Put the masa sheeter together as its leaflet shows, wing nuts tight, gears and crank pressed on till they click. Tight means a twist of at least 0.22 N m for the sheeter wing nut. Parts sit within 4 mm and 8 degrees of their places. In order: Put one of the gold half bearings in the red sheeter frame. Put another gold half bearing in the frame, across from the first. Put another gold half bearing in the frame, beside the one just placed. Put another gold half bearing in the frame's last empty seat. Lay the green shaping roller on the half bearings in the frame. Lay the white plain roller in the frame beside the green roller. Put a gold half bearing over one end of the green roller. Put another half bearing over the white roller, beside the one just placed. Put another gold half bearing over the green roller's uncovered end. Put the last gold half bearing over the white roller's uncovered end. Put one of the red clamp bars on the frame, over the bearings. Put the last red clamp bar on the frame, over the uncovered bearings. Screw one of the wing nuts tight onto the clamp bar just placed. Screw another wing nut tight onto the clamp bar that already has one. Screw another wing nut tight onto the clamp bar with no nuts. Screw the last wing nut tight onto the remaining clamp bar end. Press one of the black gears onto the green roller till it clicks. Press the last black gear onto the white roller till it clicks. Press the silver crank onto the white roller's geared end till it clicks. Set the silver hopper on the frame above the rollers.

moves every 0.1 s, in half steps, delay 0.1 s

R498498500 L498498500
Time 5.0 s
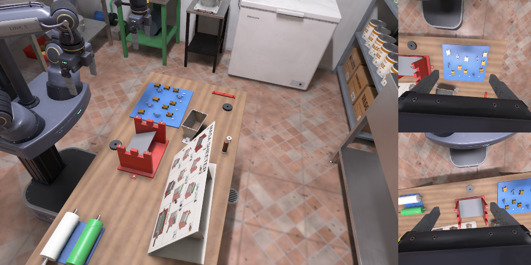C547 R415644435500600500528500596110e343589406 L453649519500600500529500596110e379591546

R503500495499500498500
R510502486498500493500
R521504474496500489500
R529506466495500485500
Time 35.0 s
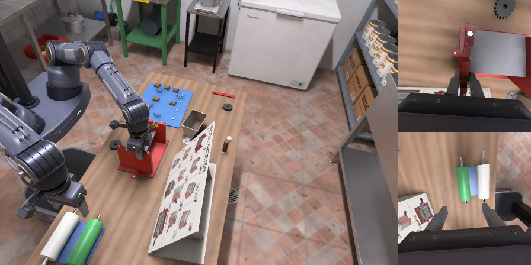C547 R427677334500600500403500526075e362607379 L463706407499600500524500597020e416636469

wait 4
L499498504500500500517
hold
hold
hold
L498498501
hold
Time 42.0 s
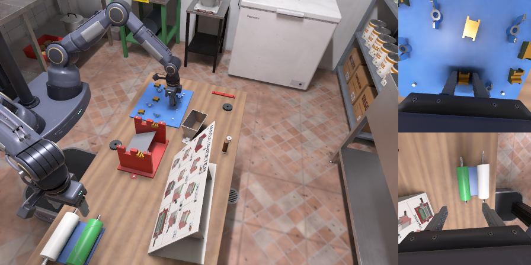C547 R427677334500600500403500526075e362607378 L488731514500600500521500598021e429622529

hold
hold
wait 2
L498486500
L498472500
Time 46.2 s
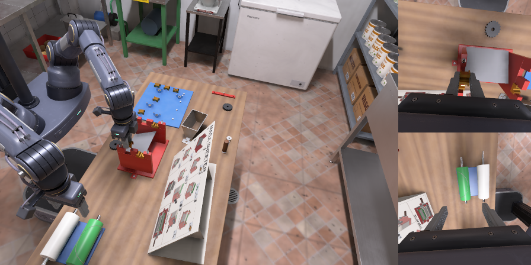C547 R427677334500600500403500526075e362607379 L450696410500600500524500597021e409620475

hold
L500502502
L500498502
hold
hold
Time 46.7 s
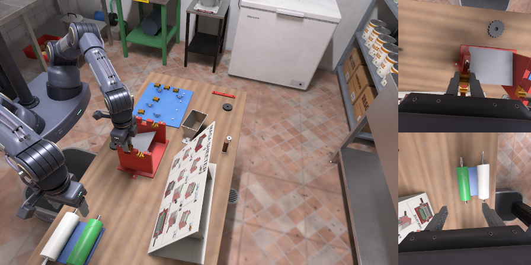C547 R427677334500600500403500526075e362607379 L450698409500600500524500597021e410621474

hold
L499498504
L499498506
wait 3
L497498503
L493498504
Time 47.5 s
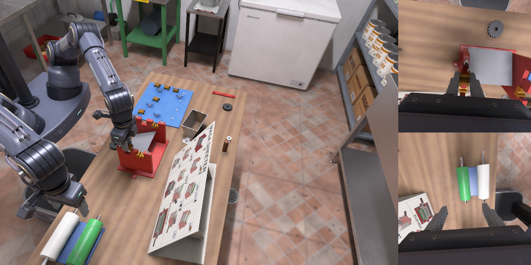C547 R427677334500600500403500526075e362607379 L450698409500600500524500597021e410620475

L492500506
L495500505
L497502503
L498506501
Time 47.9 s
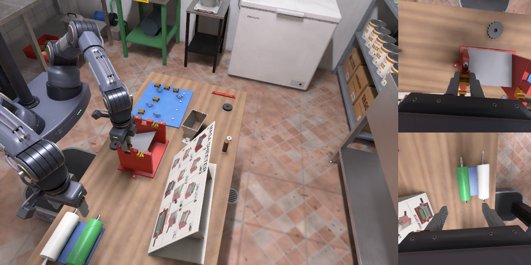C547 R427677334500600500403500526075e362607379 L449698410500600500524500597021e409620475

L500510502
L500510502
L500508502
L499508504
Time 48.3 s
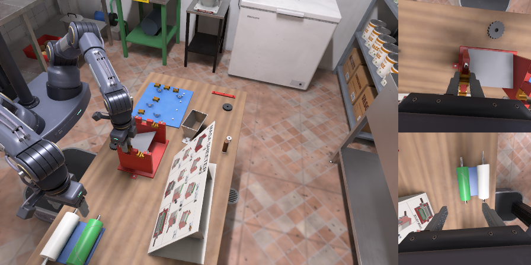C547 R427677334500600500403500526075e362607379 L449701410500600500524500597021e410621474

L499508504
L500510502
L500510502
L500508502
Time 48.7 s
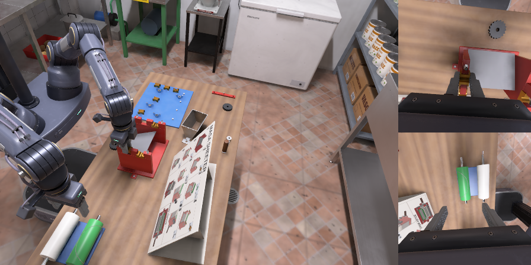C547 R427677334500600500403500526075e362607379 L449703410500600500524500597021e410621474

L500508502
L500510502
L499510504
L499510504
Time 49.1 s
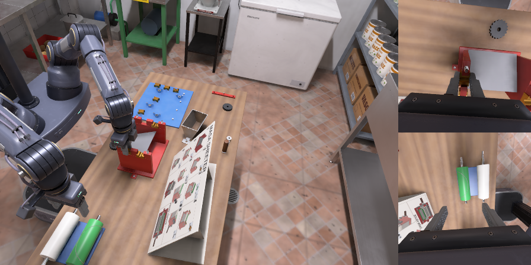C547 R427677334500600500403500526075e362607379 L449705410500600500524500597021e410622474

L499506504
L498502501
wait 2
L500500502500500500516
hold
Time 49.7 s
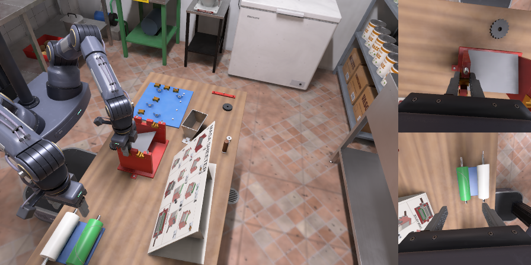C547 R427677334500600500403500526075e362607379 L449706410500600500524500597021e411622474

hold
hold
hold
L497498503
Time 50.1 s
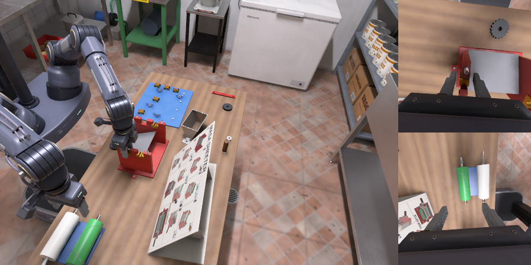C547 R427677334500600500403500526075e362607378 L449707410500600501524500597037e411622473

hold
hold
hold
L500484502
L500470502
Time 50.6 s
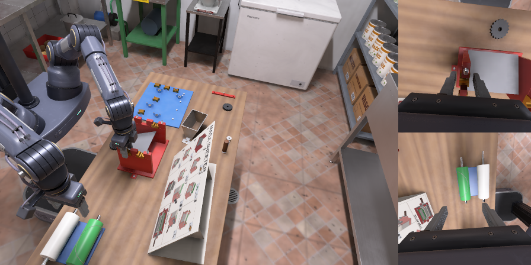C547 R427677334500600500403500526075e362607379 L449706410500600501524499597037e410622474

L500452502
L499444506
L501444515
L506452528
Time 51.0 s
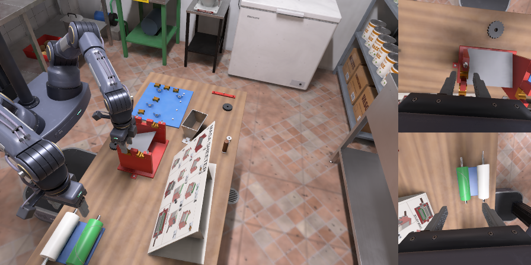C547 R427677334500600500403500526075e362607379 L449696410500600500524500597037e409618476

L514468546
L518486562500498500500
L520496573500496500500
L521498577
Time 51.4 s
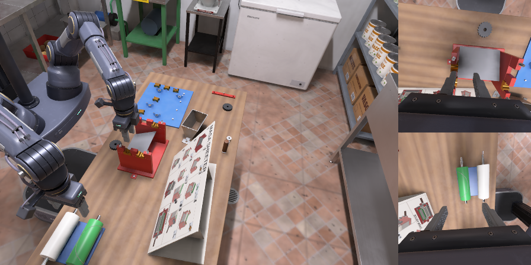C547 R427677334500600500403500526075e362607379 L453691421500600500523500597037e409612485

L520500579500498500500
L521500577500496500500
L523500577
L523500577500498500500
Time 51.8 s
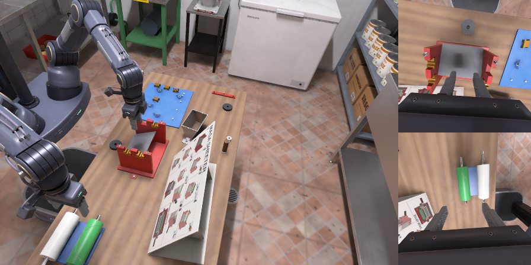C547 R427677334500600500403500526075e362607378 L457691437500600500520500598037e410607496

L523500575500498500500
L523500575500496500500
L521500575
L521500575500498500500
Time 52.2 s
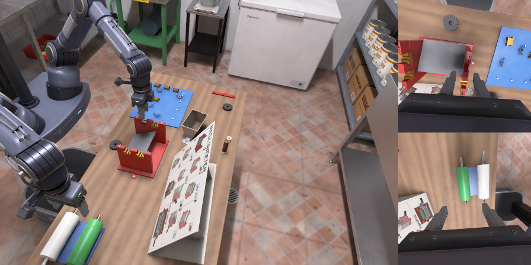C547 R427677334500600500403500526075e362607378 L462691453500600500518500598037e410604506

L523500577500496500500
L523500577
L521500577500498500500
L521500577500496500500
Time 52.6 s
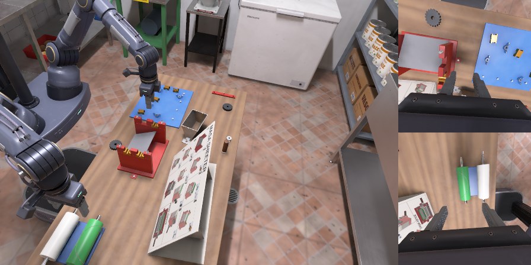C547 R427677334500600500403500526075e362607378 L467692470500600500516500599037e410602515

L521500575
L523502577500498500500
L523502575500496500500
L523502575
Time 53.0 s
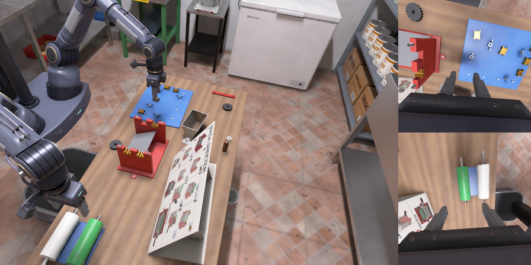C547 R427677334500600500403500526075e362607378 L472692486500600499514501599037e410601523

L522500573
L522500573500498498500
L522500573500496500500
L523502575500496500500
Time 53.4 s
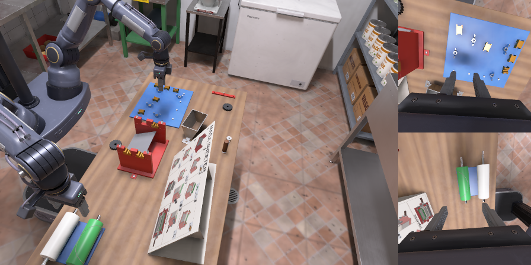C547 R427677334500600500403500526075e362607378 L477693502500600500512500599037e410602529

L523504575
L522508571500498500500
L521520569502498500500
L518532562
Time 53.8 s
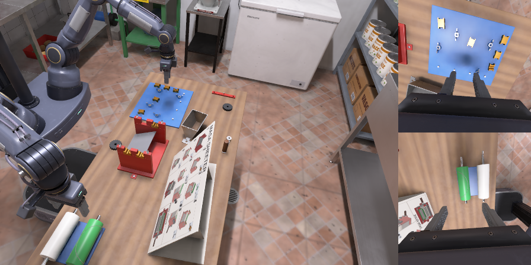C547 R427677334500600500403500526075e362607378 L482694517500600499510501599037e412604534

L519544558
L518550554
L518554556
L516552553
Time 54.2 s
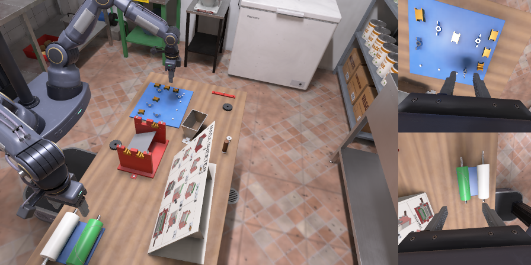C547 R427677334500600500403500526075e362607378 L486704530499600500510500599037e418610537

L515554549
L514556544
L510560535
L507562522
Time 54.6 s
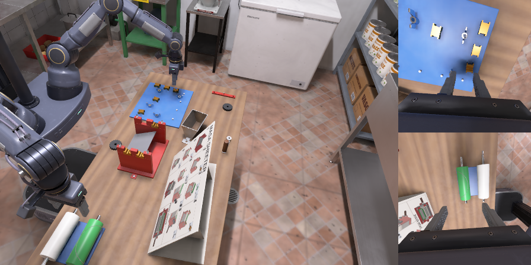C547 R427677335500600500403500526075e362607378 L490717540499600500510500599037e424617540

L502558511
L499552504
L498536501
L498524500
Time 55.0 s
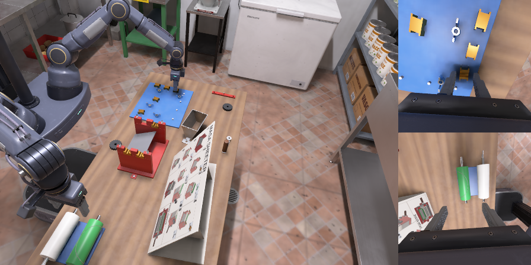C547 R427677335500600500403500526075e362607378 L490729542499600500510500599037e428623541

L498512500
hold
hold
hold
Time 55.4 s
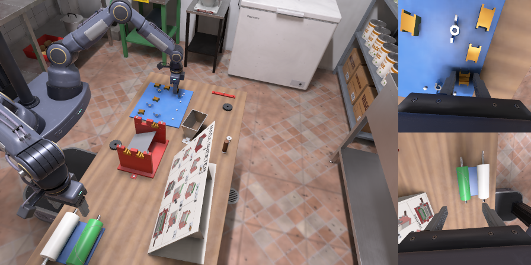C547 R427677335500600500403500526075e362607378 L490731542500600500510500599037e428624541

hold
hold
L500498498
hold
L498498500
hold
hold
L498498500500500500463
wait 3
